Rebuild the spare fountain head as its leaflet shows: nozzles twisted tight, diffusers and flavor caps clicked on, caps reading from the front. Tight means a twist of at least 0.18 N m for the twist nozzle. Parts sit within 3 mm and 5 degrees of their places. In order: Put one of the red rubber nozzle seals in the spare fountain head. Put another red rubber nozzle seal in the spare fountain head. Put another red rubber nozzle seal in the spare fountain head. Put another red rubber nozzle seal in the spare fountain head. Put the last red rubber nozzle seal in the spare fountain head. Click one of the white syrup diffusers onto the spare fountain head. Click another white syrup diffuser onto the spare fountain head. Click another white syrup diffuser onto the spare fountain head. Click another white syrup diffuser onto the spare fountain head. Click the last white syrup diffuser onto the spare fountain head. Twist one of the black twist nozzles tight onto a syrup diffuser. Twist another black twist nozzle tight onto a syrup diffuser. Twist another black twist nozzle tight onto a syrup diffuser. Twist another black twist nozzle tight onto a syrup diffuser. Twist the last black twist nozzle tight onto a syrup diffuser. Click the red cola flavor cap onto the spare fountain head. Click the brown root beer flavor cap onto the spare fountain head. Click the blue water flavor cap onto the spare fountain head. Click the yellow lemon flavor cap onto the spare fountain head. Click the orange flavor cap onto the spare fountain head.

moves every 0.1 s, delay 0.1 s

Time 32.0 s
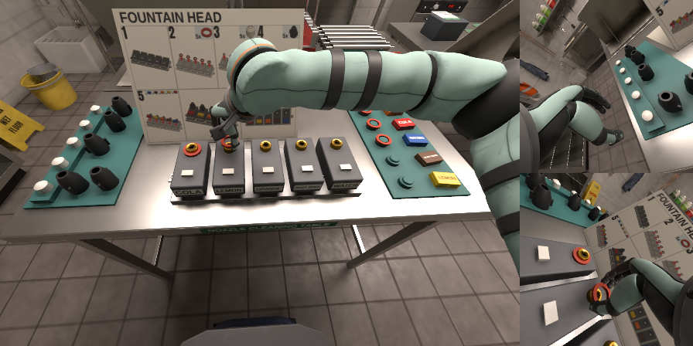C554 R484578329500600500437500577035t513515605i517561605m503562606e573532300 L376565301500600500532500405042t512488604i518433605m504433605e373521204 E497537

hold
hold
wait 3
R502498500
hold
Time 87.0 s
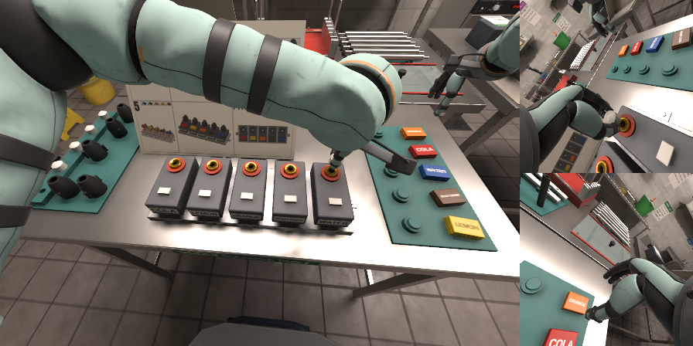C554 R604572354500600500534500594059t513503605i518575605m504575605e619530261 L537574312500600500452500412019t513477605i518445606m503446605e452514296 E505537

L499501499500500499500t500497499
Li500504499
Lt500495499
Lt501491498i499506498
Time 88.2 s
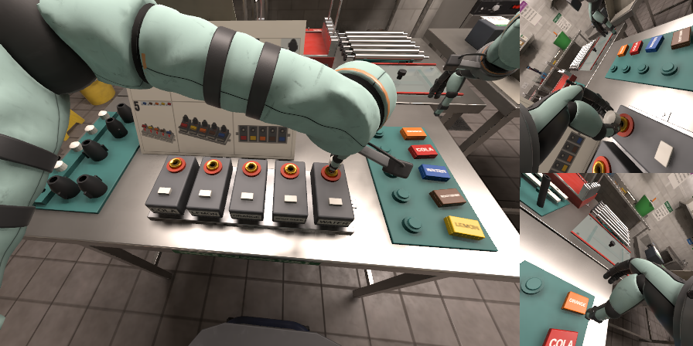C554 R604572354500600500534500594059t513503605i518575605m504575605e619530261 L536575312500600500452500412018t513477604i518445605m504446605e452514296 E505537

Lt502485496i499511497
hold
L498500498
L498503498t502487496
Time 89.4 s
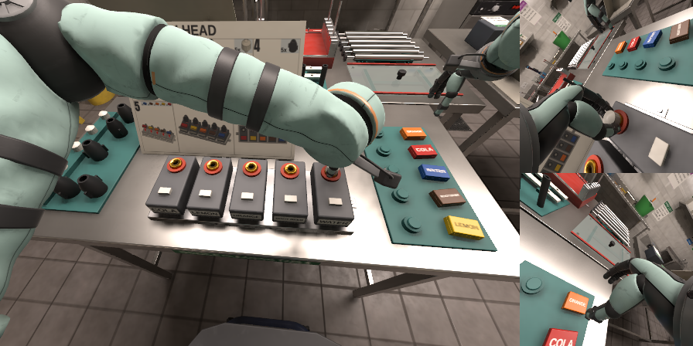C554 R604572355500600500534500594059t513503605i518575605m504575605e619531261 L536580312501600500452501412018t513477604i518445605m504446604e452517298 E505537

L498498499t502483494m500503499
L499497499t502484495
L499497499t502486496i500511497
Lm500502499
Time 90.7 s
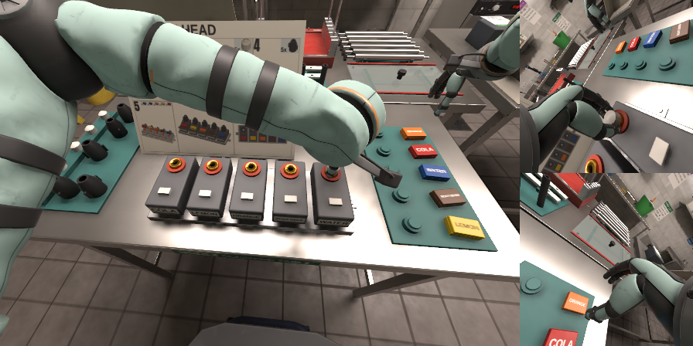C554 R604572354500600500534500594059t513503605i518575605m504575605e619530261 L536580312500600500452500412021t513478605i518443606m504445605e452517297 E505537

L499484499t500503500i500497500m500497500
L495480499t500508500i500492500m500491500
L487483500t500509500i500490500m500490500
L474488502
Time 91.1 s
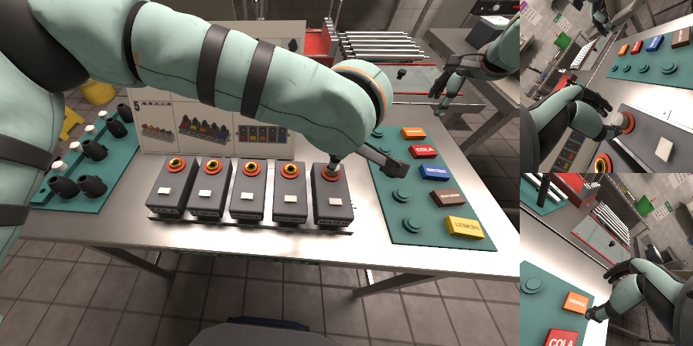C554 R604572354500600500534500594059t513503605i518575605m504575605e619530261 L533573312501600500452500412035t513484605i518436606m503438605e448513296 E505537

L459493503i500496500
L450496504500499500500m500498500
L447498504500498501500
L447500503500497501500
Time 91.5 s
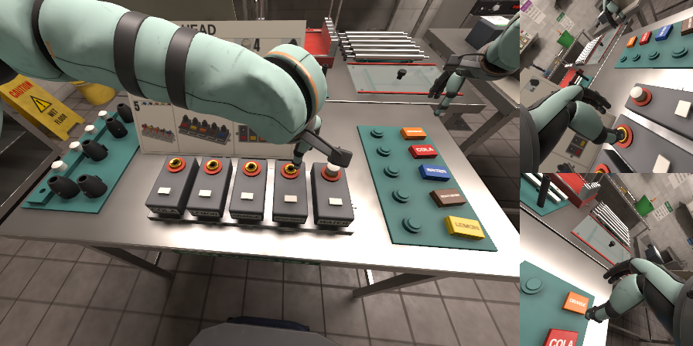C554 R604572354500600500534500594059t513503605i518575605m504575605e620530260 L514572314501600501453501412043t513488605i518433606m503433605e429512295 E505537

L447500503
L447500504499498501500
L447500504499497501500
L447501504
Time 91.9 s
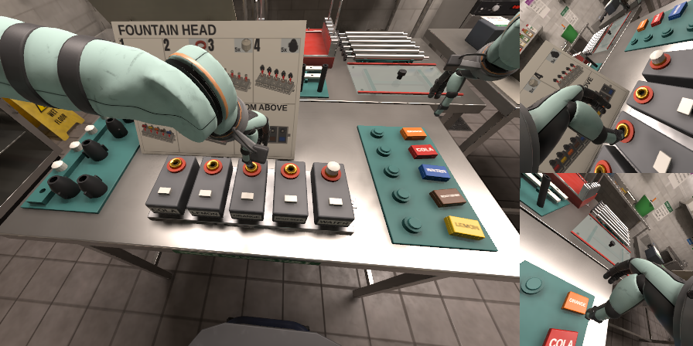C554 R605572354500600500534500594059t513503605i518575605m504575605e620530260 L491572316501600501457501410043t513488605i518433606m503433605e407514287 E505537

L447501504500498500500
L446500504500497500500
L446500504499497501500
L447500504499498501500
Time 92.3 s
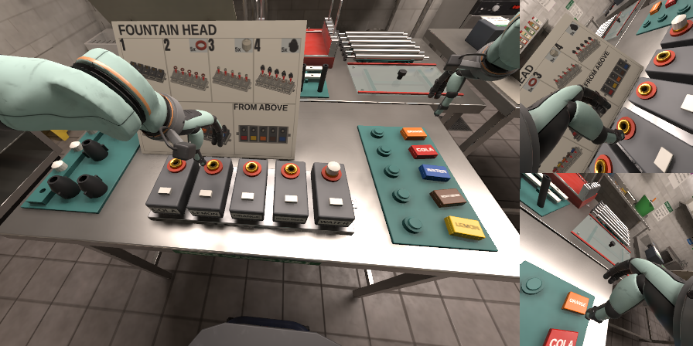C554 R605572354500600500534500594059t513503605i518575605m504575605e620530261 L468573318501600500460501408043t513488605i518433606m503433605e388518272 E505537

L448500504500498501500
L448500504500498501500
L448500504500497500500
L448499504500497500500
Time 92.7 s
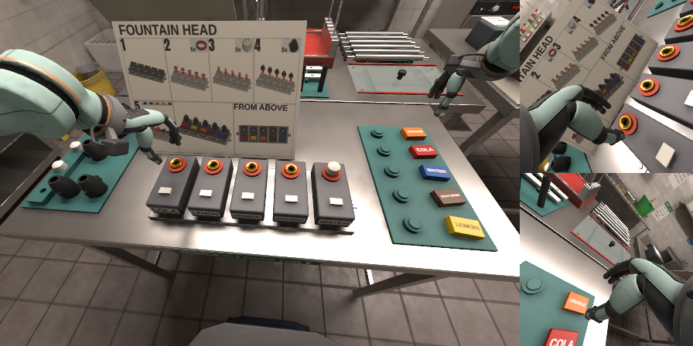C554 R605572354500600500534500594059t513503605i518575605m504575605e620530261 L445573320501600500463501407043t513488605i518433606m503433605e376521254 E505537

L448500503500498501500
L448500504500498501500
L448500504500498501500
L448500504500497501500e495505479
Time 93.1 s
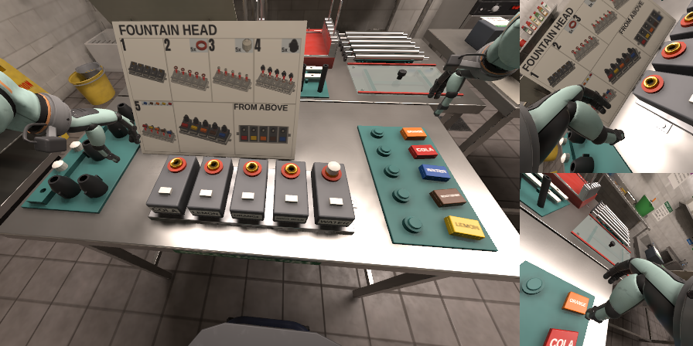C554 R605572355500600500534500594059t513503605i518575605m504575605e620531261 L422574322501600500465500406043t513488605i518433606m503433605e372522239 E505537

L448499504
L448499504500498501500
L448499504500497501500
L448500503
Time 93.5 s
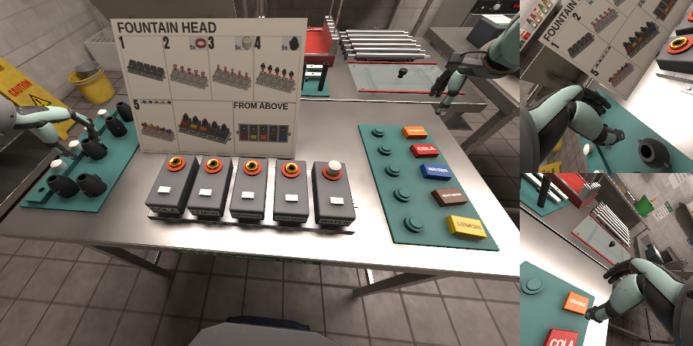C554 R605572354500600500534500594059t513503605i518575605m504575605e620530260 L399574324501600500469500405043t513488605i518433606m503433605e370523231 E505537

L448501503500498501500
L452503504500498501500
L457505503
L467508502
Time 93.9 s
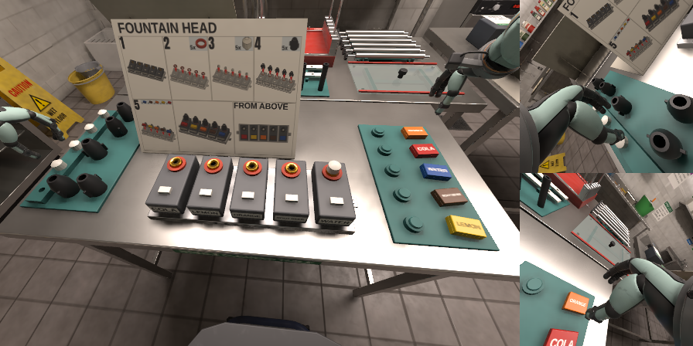C554 R605572354500600500534500594059t513503605i518575605m504575605e620530261 L377576326501600500471500404043t513488605i518433606m503433605e370523231 E505537

L481509501
L491508500
L497505499
L500503499
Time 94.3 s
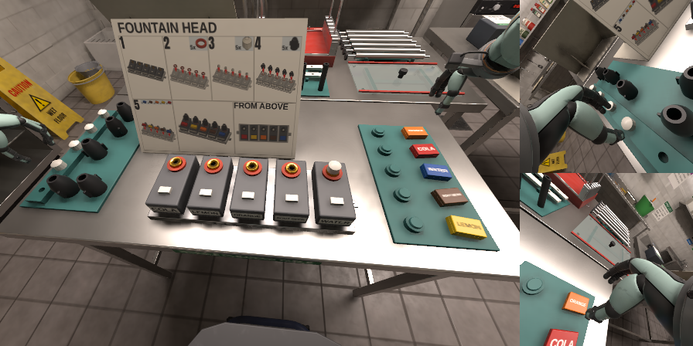C554 R605572354500600500534500594059t513503605i518575605m504575605e620530260 L372580326500600500471500404043t513488605i518433606m503433605e370524233 E505537

L501501499
L501500499
hold
hold
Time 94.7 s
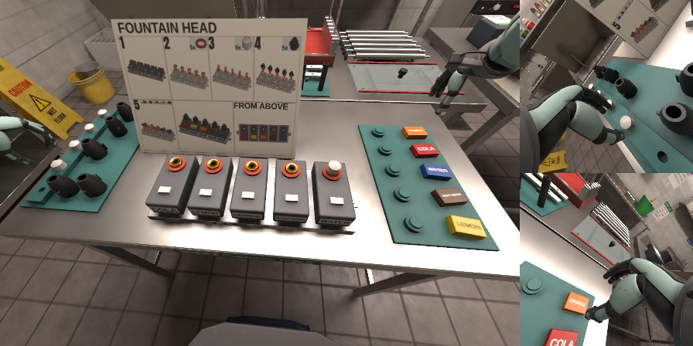C554 R605572354500600500534500594059t513503605i518575605m504575605e620530261 L372581326500600500471500404043t513488605i518433606m503433605e370524233 E505537

hold
hold
L501498499
L502498499
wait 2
L501498499
hold
L501499499
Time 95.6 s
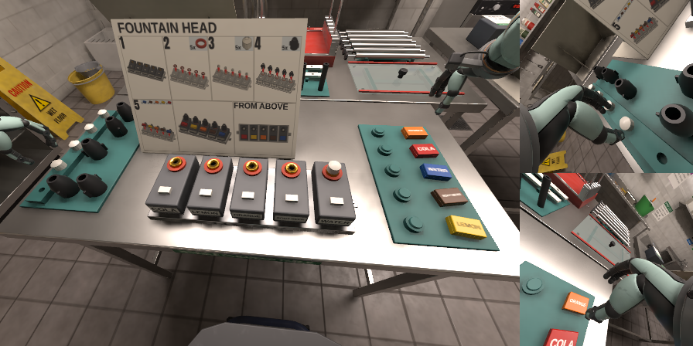C554 R605572354500600500534500594059t513503605i518575605m504575605e620530261 L372581326500600500471500404043t513488605i518433606m503433605e370524233 E505537

L502508499
L503517499
L502520500
L501519499
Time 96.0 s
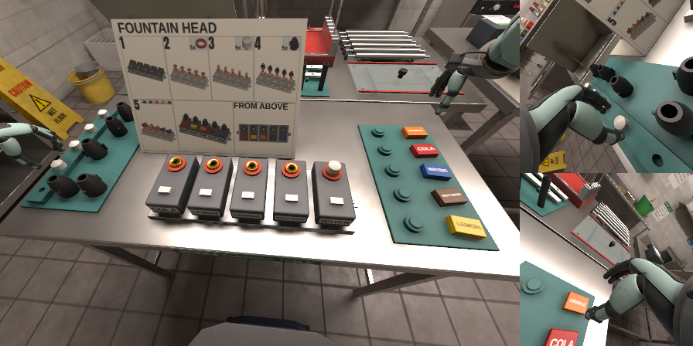C554 R605572354500600500534500594059t513503605i518575605m504575605e620530261 L373587327500600500471500404043t513488605i518433606m503433605e370524234 E505537

L501513499
L501506499
L501502499
hold
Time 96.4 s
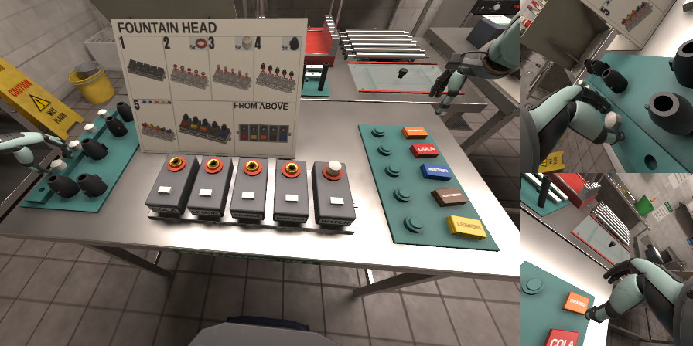C554 R605572354500600500534500594059t513503605i518575605m504575605e620530260 L373592327500600500471500404043t513488605i518433606m503433605e371524236 E505537

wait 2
Lt500494500i500506500m500506500
L500499499t500488500i500512500m500511500
Lt500488500i500512500m500512500
Lt500490498i499508498m500503499
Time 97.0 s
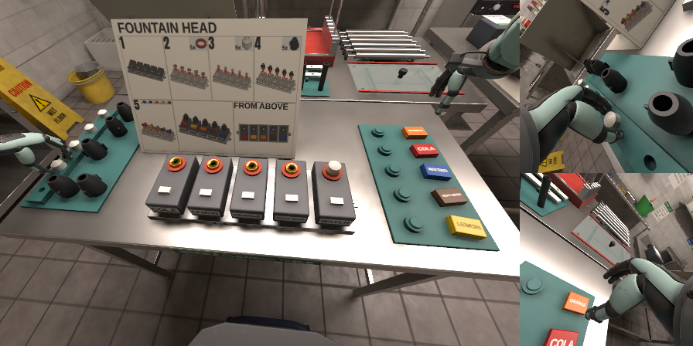C554 R605572354500600500534500594059t513503605i518575605m504575605e620530261 L373592327500600500471500404029t513482605i518440606m503440605e371524236 E505537

Lt502476492i499517494m500508497
Lt504465483i499523490m500511495
L501498499t504464481i499525489m500513495
L501496499t505464481i498525489
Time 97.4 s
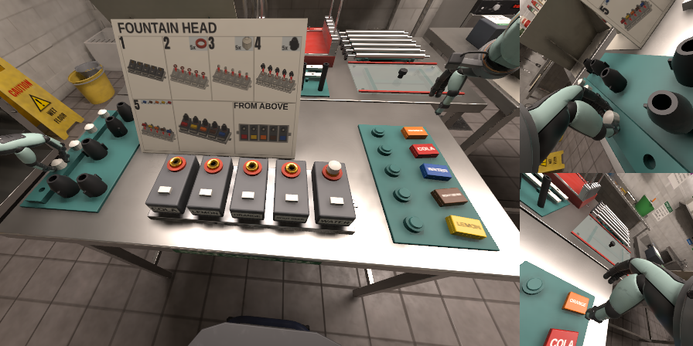C554 R605572354500600500534500594059t513503605i518575605m504575605e620530261 L373592326500600500471500404016t513475604i520446605m503446604e371524236 E505537

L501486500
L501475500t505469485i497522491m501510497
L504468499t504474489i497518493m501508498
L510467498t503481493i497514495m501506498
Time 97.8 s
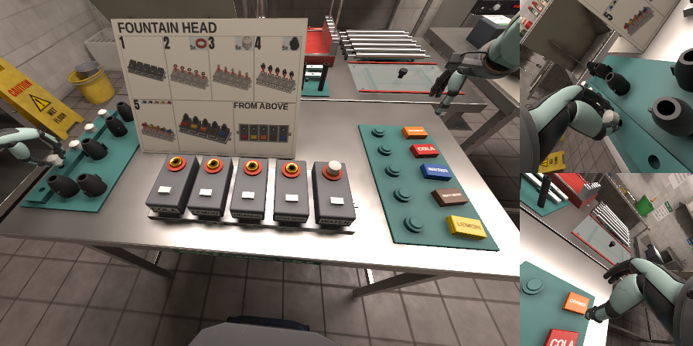C554 R605572354500600500534500594059t513503605i518575605m504575605e620530260 L373585326500600500471500404016t512474604i520445605m503446604e371524233 E505537

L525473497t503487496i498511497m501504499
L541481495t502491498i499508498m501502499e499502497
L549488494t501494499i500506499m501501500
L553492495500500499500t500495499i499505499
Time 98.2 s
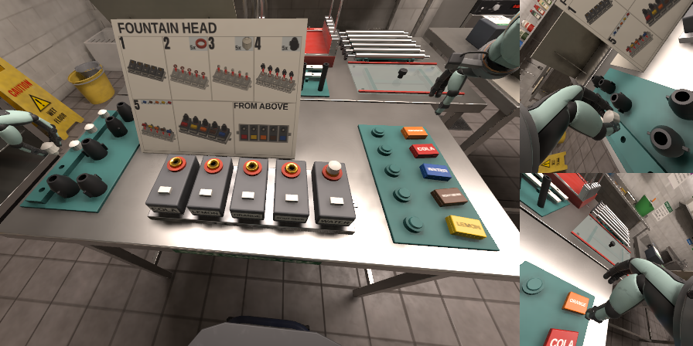C554 R605572354500600500534500594059t513503605i518575605m504575605e620530261 L386575325500600500471500404018t514476604i518444605m503446604e370524231 E505537

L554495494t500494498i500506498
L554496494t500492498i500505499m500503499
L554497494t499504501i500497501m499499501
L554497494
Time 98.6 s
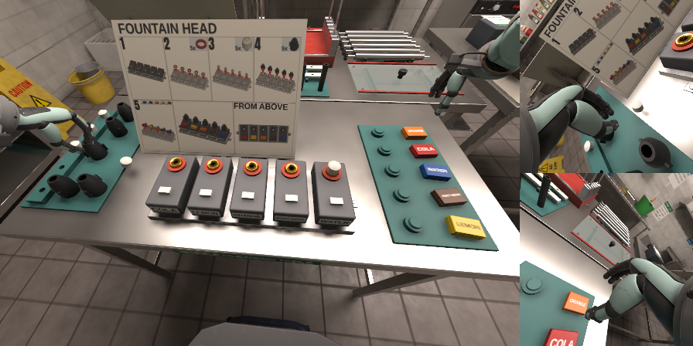C554 R605572354500600500534500594059t513503605i518575605m504575605e620530261 L410574323500600500471500404007t514469603i518451604m504447604e371523236 E505537

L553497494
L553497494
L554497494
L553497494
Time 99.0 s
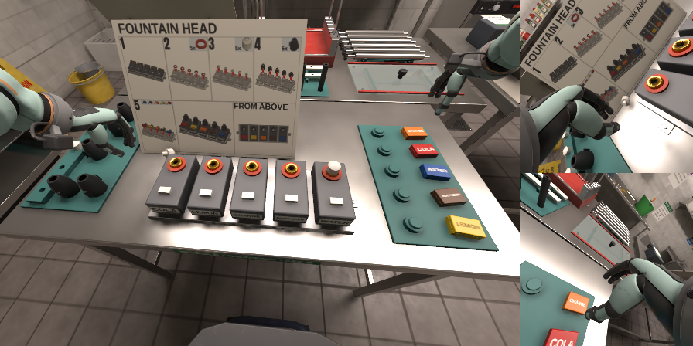C554 R605572354500600500534500594059t513503605i518575605m504575605e620530261 L433574321500600500471500404016t513475604i517446605m503446605e374522249 E505537

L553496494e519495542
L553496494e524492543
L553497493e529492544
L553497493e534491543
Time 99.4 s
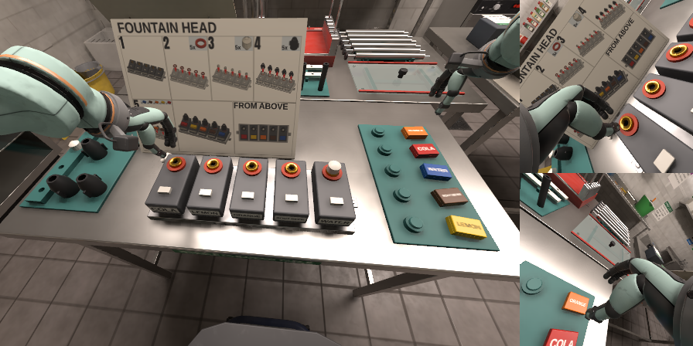C554 R605572354500600500534500594059t513503605i518575605m504575605e620530260 L457572319500600500471500404017t513475604i517446605m503446605e384518267 E505537

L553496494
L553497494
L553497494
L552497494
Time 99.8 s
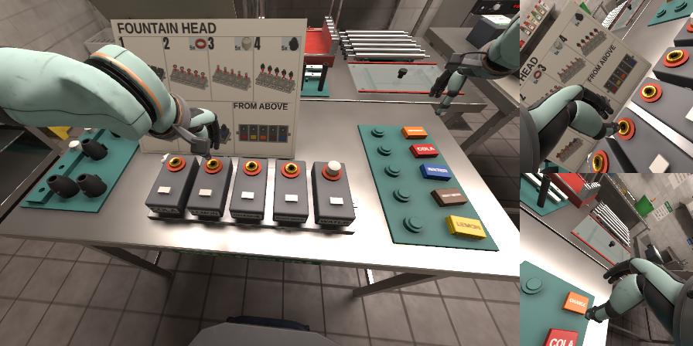C554 R605572354500600500534500594059t513503605i518575605m504575605e620530260 L480572317499600500471500404017t513475604i517446605m503446605e403514284 E505537

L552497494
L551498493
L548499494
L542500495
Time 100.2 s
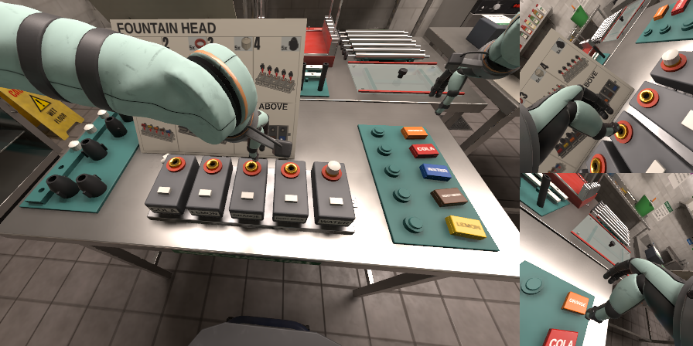C554 R604572354500600500534500594059t513503605i518575605m504575605e620530260 L503572315499600500472499404017t513475604i517446605m503446605e426511293 E505537

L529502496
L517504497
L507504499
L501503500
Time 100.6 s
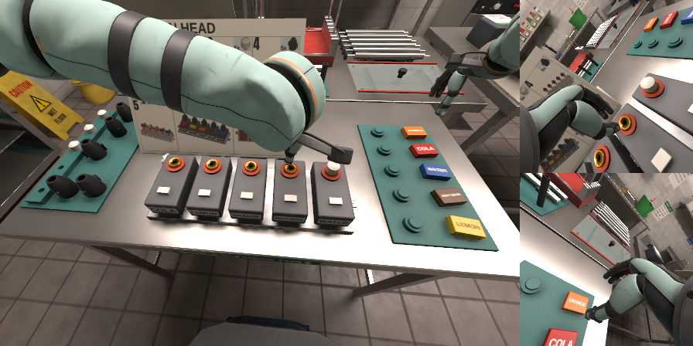C554 R604572354500600500534500594059t513503605i518575605m504575605e619530260 L515573313500600500471500404017t513475604i517446605m503446605e436511295 E505537

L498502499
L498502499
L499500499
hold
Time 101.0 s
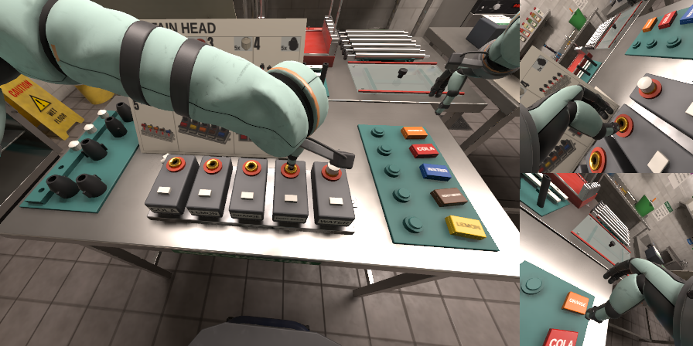C554 R604572354500600500534500594059t513503605i518575605m504575605e619530260 L515575314500600500471500404017t513475604i517446605m503446605e436512296 E505537

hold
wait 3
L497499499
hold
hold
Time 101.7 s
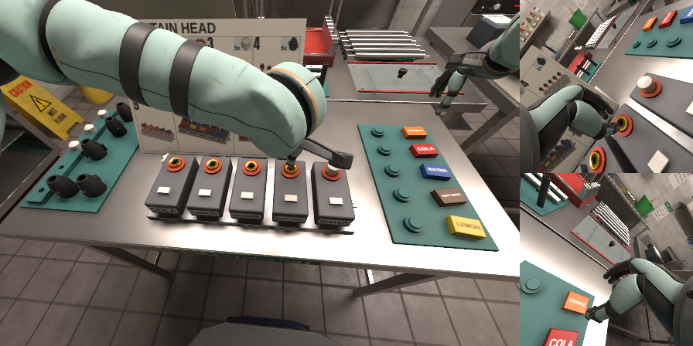C554 R604572354500600500534500594059t513503605i518575605m504575605e619530260 L515575314500600500471500404017t513475604i517446605m503446605e435512296 E505537

hold
L489499501t500506500i500494500m500495500
L477500504500502500500t500511500i500489500m500489500
L465500508500505500500
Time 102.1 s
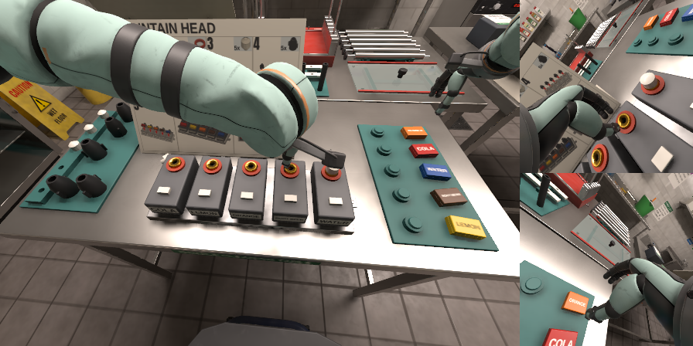C554 R604572354500600500534500594059t513503605i518575605m504575605e619530260 L510575315500600500470500405025t513480604i517442605m503441606e430513295 E505537

L456500510500507500500
L452500511500508500500
L451500511500509500500
L451500511500510500500
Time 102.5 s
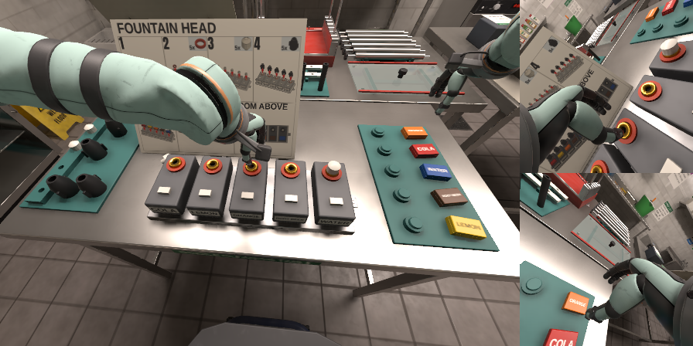C554 R605572354500600500534500594059t513503605i518575605m504575605e620530260 L490576320501600500459500409038t513486604i517435605m503435606e407519289 E505537

L451500511500510500500
L451500511500509501500
L451500512500509501500
L451500512500509500500
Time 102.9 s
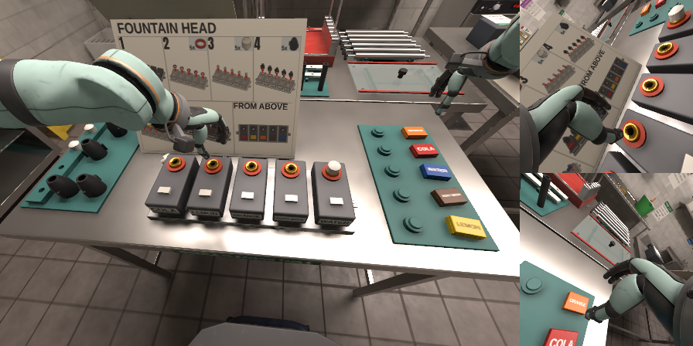C554 R605572354500600500534500594059t513503605i518575605m504575605e620530260 L469576325500600500446500416038t513486604i517435605m503435606e388523275 E505537

L451501512500510500500
L451502511500510501500
L453503511500509501500
L458505510500507501500
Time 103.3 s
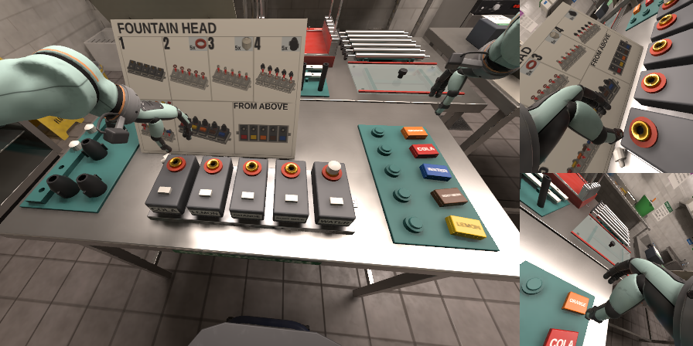C554 R605572354500600500534500594059t513503605i518575605m504575605e620530260 L448578330501600500434500425038t513486604i517435605m503435606e379525262 E505537

L466508508500504501500
L479509504501502500500
L489508501e500499499
L496506500500500501500e502498503
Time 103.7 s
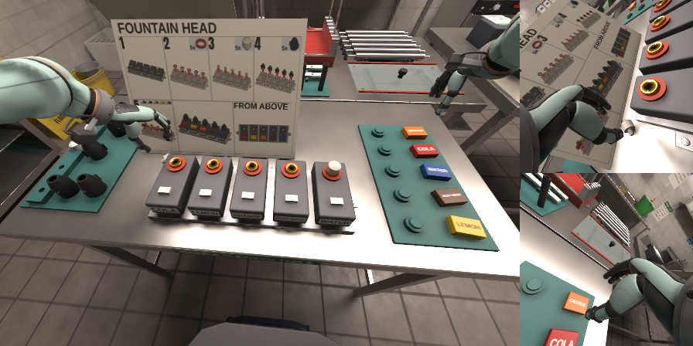C554 R605572354500600500534500594059t513503605i518575605m504575605e620530260 L437582333501600500431501428038t513486604i517435605m503435606e377526258 E505537

L499504500e502502505
L500502499
hold
L500499499
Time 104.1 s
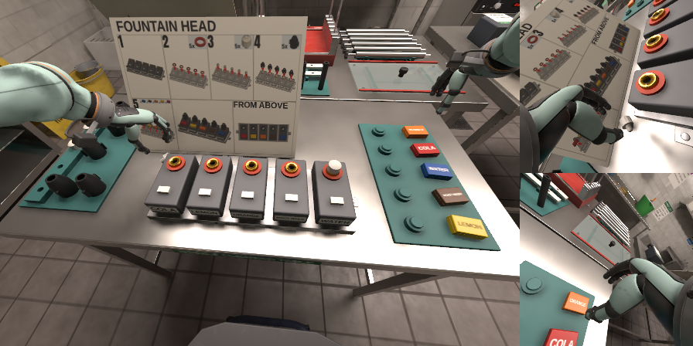C554 R605571354500600500534500594059t513503605i518575605m504575605e620530260 L437583333500600500431500427038t513486604i517435605m503435606e377526258 E505537

hold
hold
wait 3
L502498499
hold
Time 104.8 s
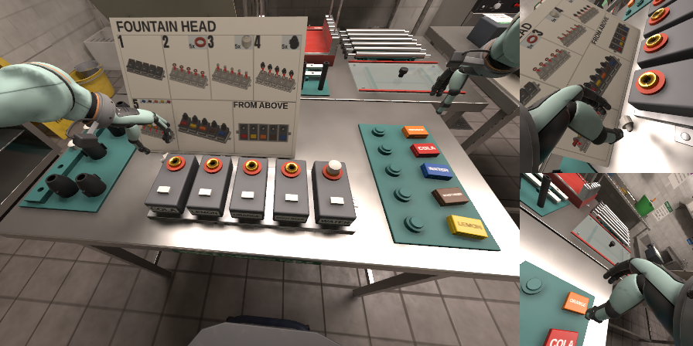C554 R605571354500600500534500594059t513503605i518575605m504575605e620530260 L437583333500600500431500427038t513486604i517435605m503435606e377526259 E505537

hold
hold
L501506497504502500500
L503514496507503499500
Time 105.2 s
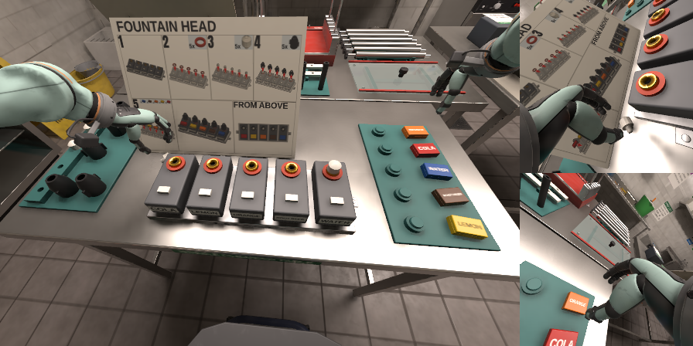C554 R605571354500600500534500594059t513503605i518575605m504575605e620530260 L437585333500600502430502428038t513486604i517435605m503435606e376526259 E505537

L503517496506502499500
L501517497504501500500
L500515498
L500511499
